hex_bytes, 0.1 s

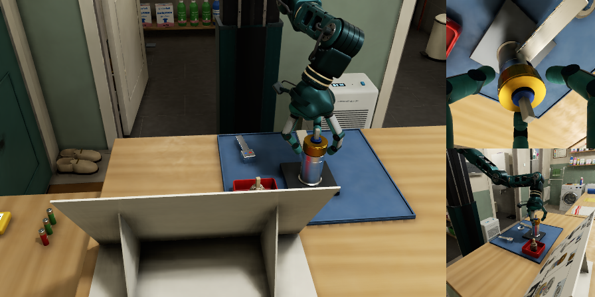R 210 533 763, 20 98 5, 95 -21 24, 66, tips 0 -41 152, 36 21 152, -35 20 152. Base. Camera 1546, 0 58 81, 100 0 0

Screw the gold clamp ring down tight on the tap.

8058027FC7F189454C8D5800800800800800800800800800800800800
